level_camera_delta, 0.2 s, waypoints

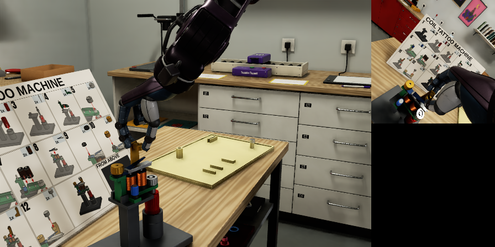R -79 210 638, -7 100 0, -87 -6 48, 17, tips 11 25 104, 19 53 105, 5 55 105, -9 35 49, -18 34 44. Base. Camera 402, 0 27 96, 100 0 0

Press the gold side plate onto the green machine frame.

R501503501496500504485t500505499i501499500m500495498r500500500l500500501 B500500500
